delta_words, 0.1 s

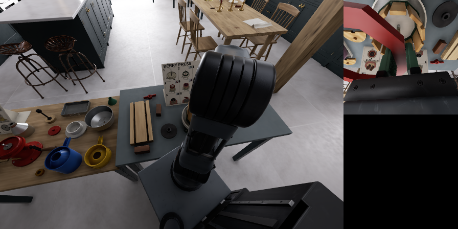R 186 471 430, 0 100 0, -91 0 -42, 21. Base. Camera 1522, 0 82 57, 100 0 0

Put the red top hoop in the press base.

R left 43 down 18 away 1 ccw 4 close 21
